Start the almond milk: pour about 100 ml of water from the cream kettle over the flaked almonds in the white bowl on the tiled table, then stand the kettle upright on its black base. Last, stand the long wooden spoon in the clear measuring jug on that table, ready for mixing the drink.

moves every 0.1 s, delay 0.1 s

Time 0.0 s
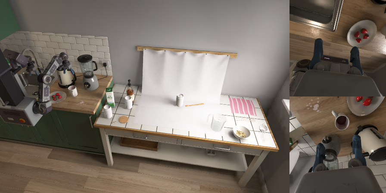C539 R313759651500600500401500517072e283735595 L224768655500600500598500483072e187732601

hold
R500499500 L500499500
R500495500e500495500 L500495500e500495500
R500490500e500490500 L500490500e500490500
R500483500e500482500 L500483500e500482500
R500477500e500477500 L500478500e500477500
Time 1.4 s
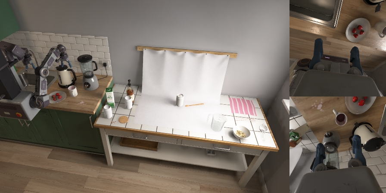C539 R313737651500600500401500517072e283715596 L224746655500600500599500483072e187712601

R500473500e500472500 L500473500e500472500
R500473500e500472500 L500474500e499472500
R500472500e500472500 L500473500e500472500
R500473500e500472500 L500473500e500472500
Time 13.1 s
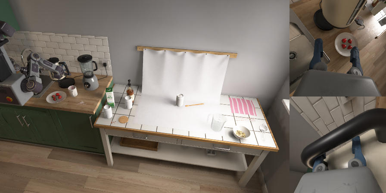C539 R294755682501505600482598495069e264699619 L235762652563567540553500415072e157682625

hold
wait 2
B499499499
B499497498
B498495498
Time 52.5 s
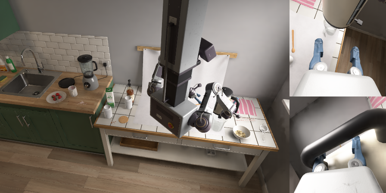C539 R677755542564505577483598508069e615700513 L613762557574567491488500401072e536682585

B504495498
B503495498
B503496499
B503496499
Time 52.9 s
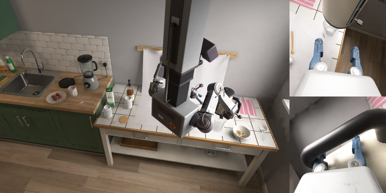C539 R680755541564505576483598508069e617700512 L616762556574567491487500401072e539682584

B503496499
B502497499
B502497499
B502498499
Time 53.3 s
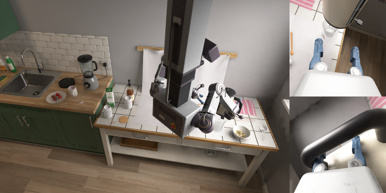C539 R682755540565505576483598508069e619700512 L617762555574567490487500401072e541682584

B502498500
B501498500
B501498500
hold
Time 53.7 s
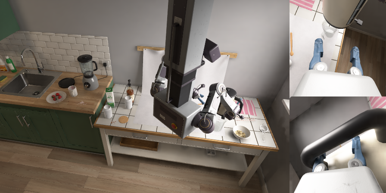C539 R683755540565505576483598508069e620700511 L619762555573567490487500401072e542682583

B501499500
hold
hold
hold
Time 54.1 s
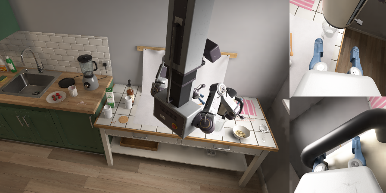C539 R683755540565505576483598508069e620700511 L619762555574567490487500401072e542682583

R502500499500500500500
R509501491499503500500
R518502481499505500500e515503494
R529503469499509502500e528502485
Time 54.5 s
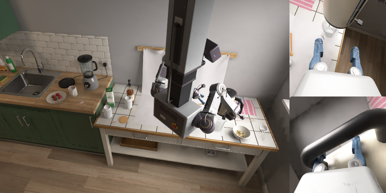C539 R684756538566505575485599507069e622700511 L619762555573567490487500401072e542682583

R537504460499511502500e538501476
R542505454498513502500e540498470
R545505450498513502500e538495466
R545506450498514502500e531495468
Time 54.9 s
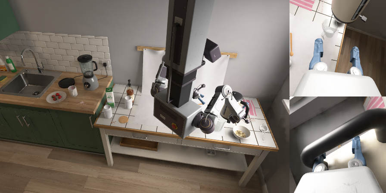C539 R696758526574507567487599505069e633701504 L619762555574567490487500401072e542682583

R545506449499514503500e527495467
R545505449499514503500e525494465
R544505449498514503500e524494462
R544506449498514502500e523495461
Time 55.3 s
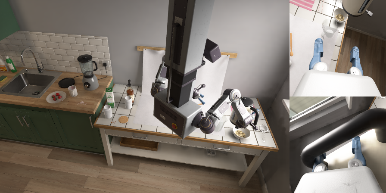C539 R710761510583509554488599503069e642700493 L619762555574567490487500401072e542682583

R544507449497514502500e522498461
R542509451495513501500e519501464
R539511454493513501500
R533513462491511501500
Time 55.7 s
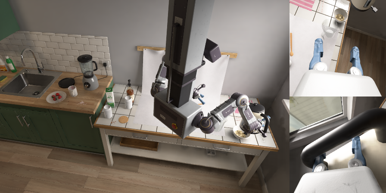C539 R724764494591511540489599498069e650702482 L619762555574567490487500401072e542682583

R526515471490509500500 L502500500
R517516483488505500500 L508502499500504500500
R510517491487503499500 L515504498500508501500
R504517499486501500500 L526507497501513501500
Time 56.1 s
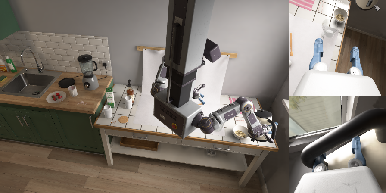C539 R732770485595513530491598484069e653706478 L620763555573567489485500401072e544683584

R501516503486500499500 L534508496501517502500
R500516505487500499500 L540510495501521502500
R500515506488500499500 L542511494501523502500
R500514506489500500500 L544511494501524502500
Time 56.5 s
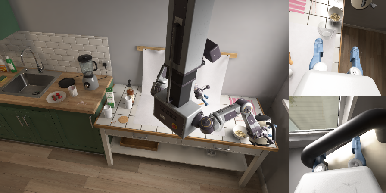C539 R733776485595515526494594467069e654710480 L630765553568569477467501406072e552689586

R499512507490499500500 L544511493501524502500
R499512507490499500500 L544511493501524502500
R499511507490500499500 L544511494501523501500
R499512507489500499500 L542511494501522501500
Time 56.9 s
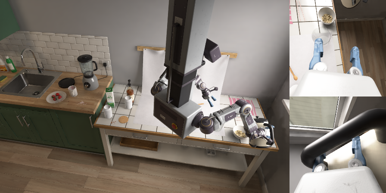C539 R732780486596517524496590456069e654712481 L642769552559571463447500415072e560695584

R499511508489500499500 L540510495501521501500
R499511508489499500500 L533508496501517501500
R499509508490499499500 L526506497501513501500
R500508507489497498500 L516504498501508500500
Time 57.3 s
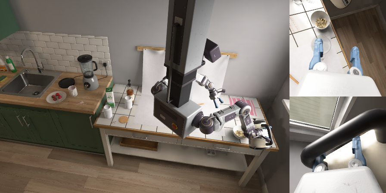C539 R732785489596517522498583444070e655716482 L655772550548573451428500430072e572706580

R500506507487496497500
R501503507485494496500
R502501507484493495500e496507512
R502500506483492495500
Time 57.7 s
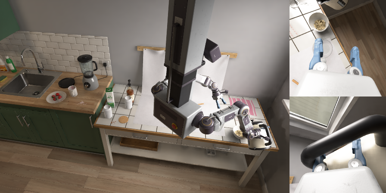C539 R732788491596517523503574433070e654719486 L658773549544573448424500436072e575710578

R503500506483492494500
R502501505483492495500
R502500505485493495500
R501500506487495495500
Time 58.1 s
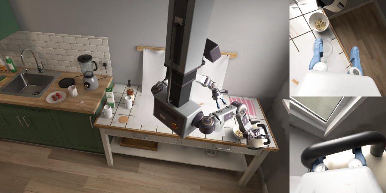C539 R732789493595515528514559420071e653723490 L658773550544573448424500435072e575710578

R500500508489497496500
R500501509490499496500
R500501510491501496500
R500501510492501497500
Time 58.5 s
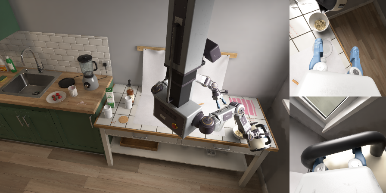C539 R732790495594514530521545414071e652726492 L658773549544573448424500435072e575710578

R499501509493502497500
hold
hold
R501498501
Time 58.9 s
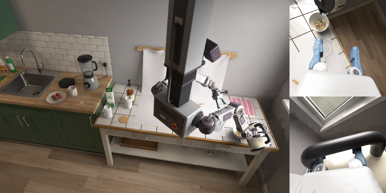C539 R732791498595512527521537409071e651728493 L658773550544573448424500435072e575710578

hold
hold
hold
hold
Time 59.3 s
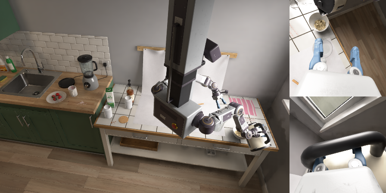C539 R732791498595512527521537409071e651728493 L658773549544573448424500435072e575710578

L502499500
hold
hold
L502499499
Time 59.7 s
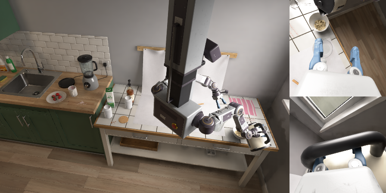C539 R732791498595512527521537410071e651728493 L659773549544573448424500435072e575710578

hold
hold
hold
hold
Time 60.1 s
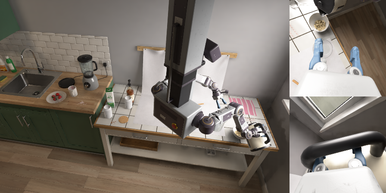C539 R732791498595512527521537410071e651728493 L659773549544573448424500435072e576710577

hold
hold
hold
hold
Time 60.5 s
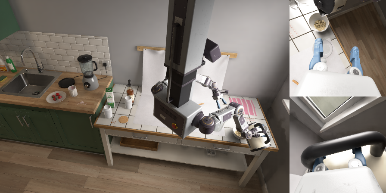C539 R732791498595512527521537410071e651728493 L659773549544573448424500435072e576710577

hold
R502497503498500500500
R503497506496500499500
R504496508494500498500
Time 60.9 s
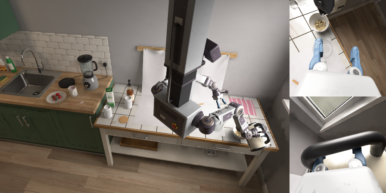C539 R732791499595512527521536409071e651728493 L659773549544573448424500435072e576710577

R504496508493500498500
R504496508493500498500
R504496508494500499500
R505496508494499498500
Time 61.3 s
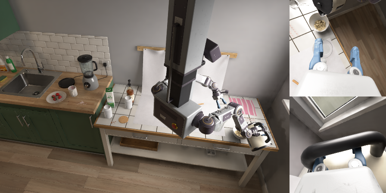C539 R733790501596511526522529407071e650729495 L659773549544573448424500435072e576710577

R505496508494500498500
R505496508493500498500
R504496508494500499500
R503497506495500499500
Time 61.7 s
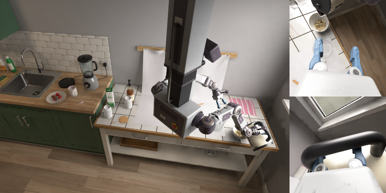C539 R734790503596510526523523405071e650731495 L659773549544573448424500435072e576710577

hold
hold
R501497500
hold
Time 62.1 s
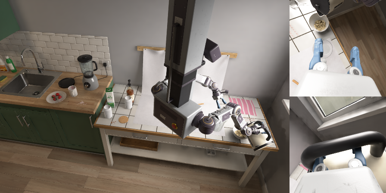C539 R735790505596510525523519405071e649731496 L659773549544573448424500435072e576710577

hold
hold
hold
hold
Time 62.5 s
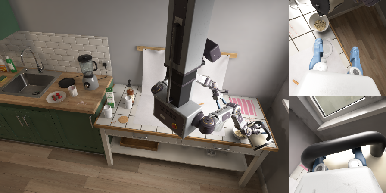C539 R735790505596510525523520405071e649731496 L659773549544573448424500435072e576710577

hold
hold
hold
hold
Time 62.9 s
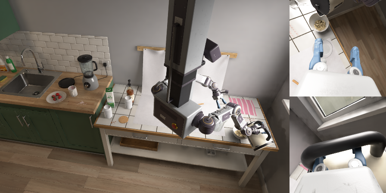C539 R735790505596510525523520405071e649731496 L659773549544573448424500435072e576710577

hold
hold
hold
hold
